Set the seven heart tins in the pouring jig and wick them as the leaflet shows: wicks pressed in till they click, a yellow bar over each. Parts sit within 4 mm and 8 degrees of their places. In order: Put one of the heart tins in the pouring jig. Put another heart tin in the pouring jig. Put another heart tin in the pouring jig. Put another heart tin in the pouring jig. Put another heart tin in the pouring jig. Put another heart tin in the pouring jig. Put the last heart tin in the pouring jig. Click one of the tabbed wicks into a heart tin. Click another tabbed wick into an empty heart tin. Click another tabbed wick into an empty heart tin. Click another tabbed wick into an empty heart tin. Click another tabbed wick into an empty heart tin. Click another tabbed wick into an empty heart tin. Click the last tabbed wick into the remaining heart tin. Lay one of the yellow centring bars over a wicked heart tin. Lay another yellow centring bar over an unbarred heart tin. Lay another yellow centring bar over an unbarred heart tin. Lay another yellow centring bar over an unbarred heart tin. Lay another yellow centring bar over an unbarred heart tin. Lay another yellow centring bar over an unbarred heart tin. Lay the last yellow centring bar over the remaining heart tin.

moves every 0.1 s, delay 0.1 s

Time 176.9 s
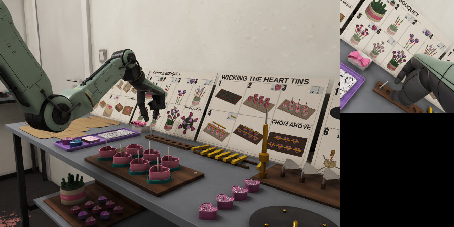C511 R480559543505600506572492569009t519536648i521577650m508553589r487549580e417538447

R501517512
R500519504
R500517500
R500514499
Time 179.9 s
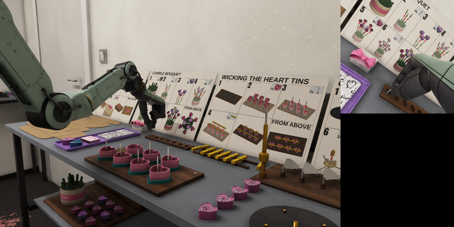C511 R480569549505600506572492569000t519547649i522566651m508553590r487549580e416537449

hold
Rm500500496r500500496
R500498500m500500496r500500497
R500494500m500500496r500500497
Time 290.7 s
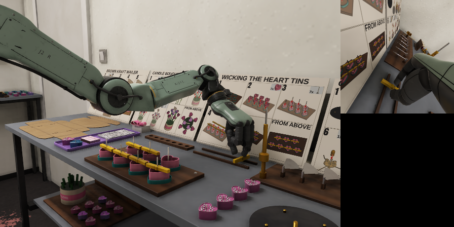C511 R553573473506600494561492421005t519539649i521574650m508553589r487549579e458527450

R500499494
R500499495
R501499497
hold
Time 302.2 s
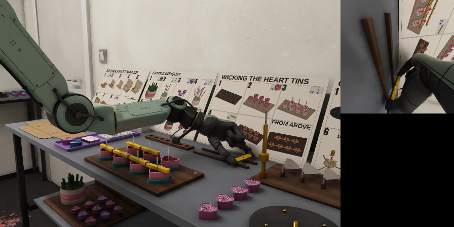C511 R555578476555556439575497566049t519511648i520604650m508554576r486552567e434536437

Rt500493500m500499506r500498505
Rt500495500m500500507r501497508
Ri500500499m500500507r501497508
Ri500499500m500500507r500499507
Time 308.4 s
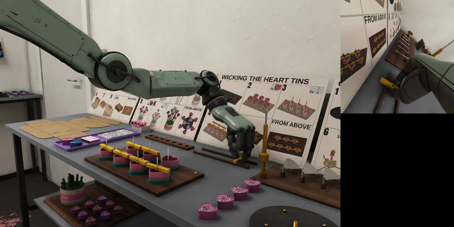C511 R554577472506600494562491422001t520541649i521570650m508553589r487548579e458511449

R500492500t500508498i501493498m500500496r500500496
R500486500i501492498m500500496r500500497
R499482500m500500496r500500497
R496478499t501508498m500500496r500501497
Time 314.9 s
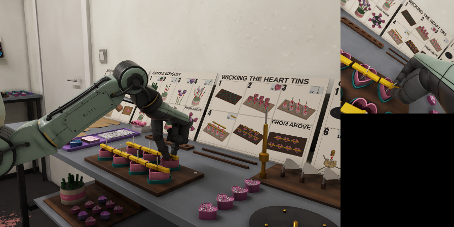C511 R500568454507600506577491563001t519542648i522569650m508554576r487552567e401552406

Rt500499500i500501500
Rt500499500i500501500
Rt500497500i499504500
hold
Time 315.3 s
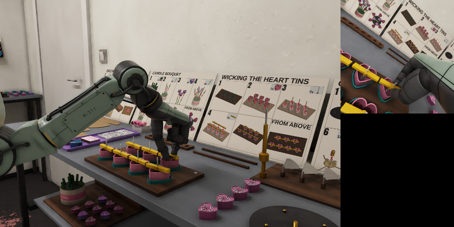C511 R500568454507600506577491563003t519541648i521571650m508554576r487552567e401552406

Rm500500502r500499503
Rm500498508r500498506
Rm500499506r500499507
Rm499499508r500499507
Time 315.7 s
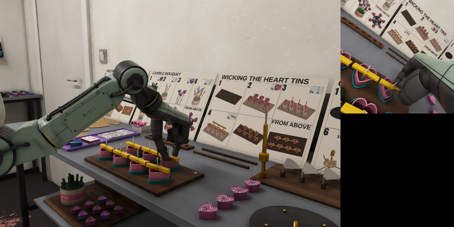C511 R500568454507600506577491563007t519538648i521575650m508554578r487551570e401552406

Rm499500506r500499506
Rm500500506r500498505
Rt500499501m500500503r500499503
R500498500m500500502
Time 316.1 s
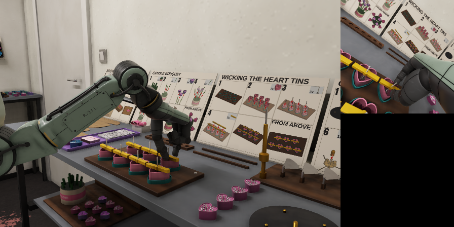C511 R500568454507600506577491563006t519538648i521575650m508552587r487549578e401552406

R500492500
R501486500m500500501
R501480500
R500478493
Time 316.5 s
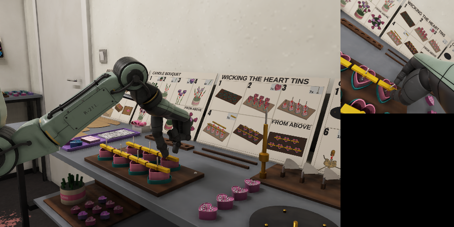C511 R500565454507600506577491563007t519537649i521575650m508552589r487548579e403552407

R497483480
R496490469
R497496463
R497502462
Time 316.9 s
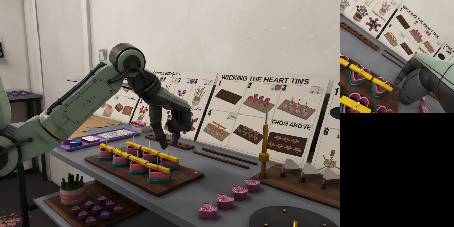C511 R499557446507600506577490563007t519537649i521575650m508552589r487548579e405552406

R497505466499499501500
R498509473
R499516483
R499520492
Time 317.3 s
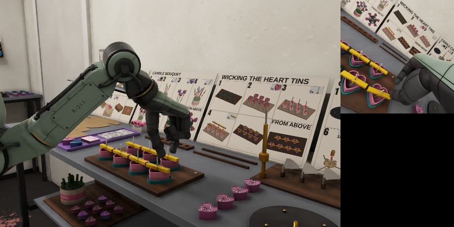C511 R498559431506600506577491564007t519537649i521575650m508552589r487548579e402552403

R499519498
R500515500
R501510500
R501505500
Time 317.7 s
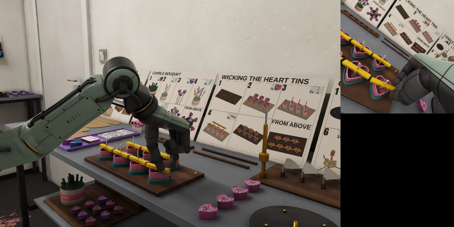C511 R497567429506600506577492564007t519537649i521575650m508552589r487548579e398553403

R500502500
hold
hold
R500499499
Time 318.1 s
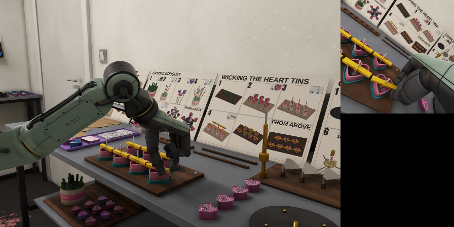C511 R497569429506600506577492564007t519537649i521575650m508552589r487548579e397553403

R499499499
R498500499
R498500499
R498500499
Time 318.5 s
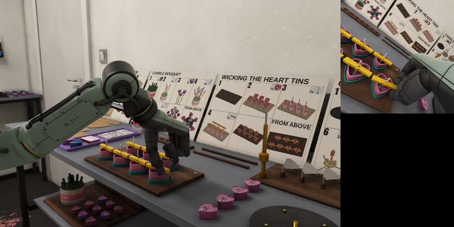C511 R497569429506600506577492564007t519537649i521575650m508552589r487548579e396553403

R499500499
R499500499
R499500499
hold
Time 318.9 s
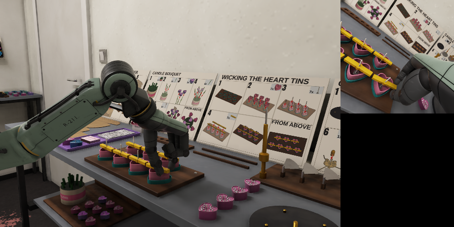C511 R496568428506600506577492564007t519537649i521575650m508552589r487548579e396553403

hold
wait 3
R499500499
hold
hold
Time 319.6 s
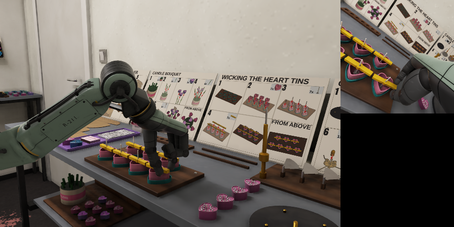C511 R496569428506600506577492564007t519537649i521575650m508552589r487548579e396553403

hold
R500499501
R501497501
R501492500
R501488500
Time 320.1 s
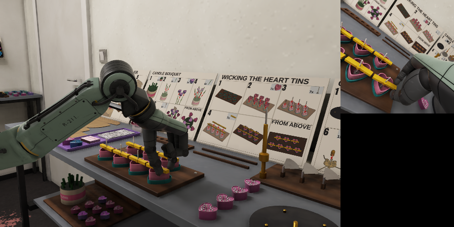C511 R496568428506600506577492564007t519537649i521575650m508552589r487548579e396553403

R500482500
R499477500
R497473503t501497500i500504500
R495470507t500493500i499507500
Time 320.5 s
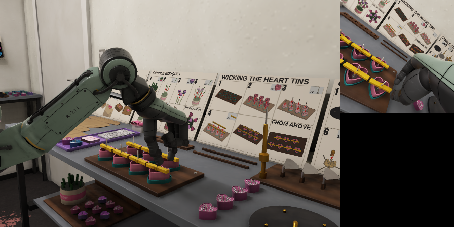C511 R496560428506600506577492564007t519537649i521575650m508552589r487548579e400552403

R489474516t501490500i499510500
R483480524t500489500i499511500
R479483527t500488499i499511499
R477484526t500488499i500512499
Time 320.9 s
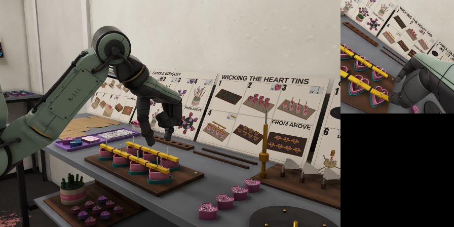C511 R492549435506600506577492564022t520528649i520584650m508552589r487548579e404552404

R478487524t500488500i500512500
R480489522t500489500i500511500
R482489520t500489500i500511500
R484490517t500489500i500511500
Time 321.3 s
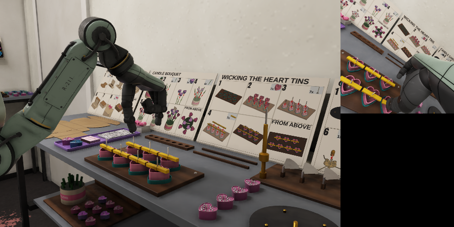C511 R482543445507600505577492564043t519514649i520599650m508552589r487548579e402552406

R487491515t500488500i500511500
R490492513t500488500i500511500
R493494509t500489500i500511500
R495496506t500489499i500510499
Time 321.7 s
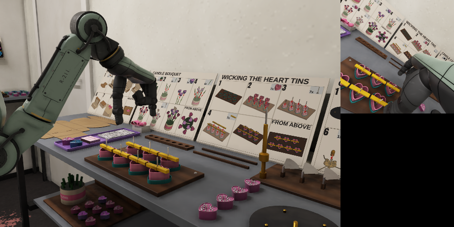C511 R476539452506600505577492564065t519499649i520613650m508552589r487548579e402552408

Rt500492499i500507499
Ri500504499
R500499500
hold
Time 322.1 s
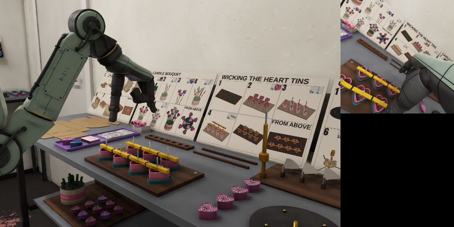C511 R475538454506600506577492564081t519488648i520623649m508552589r487548579e403552408

R500500500
hold
hold
hold
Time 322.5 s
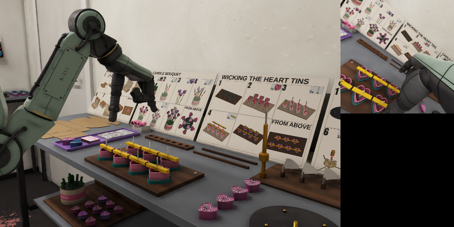C511 R475538454506600506577492564082t519487648i519625648m508552589r487548579e403552408

hold
hold
hold
hold
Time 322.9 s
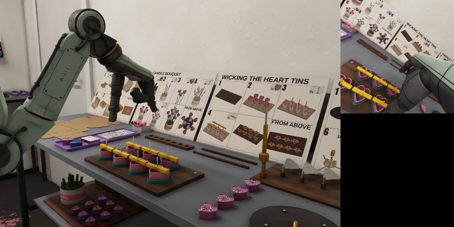C511 R475538454506600506577492564082t519487648i519625648m508552589r487548579e403552408

done
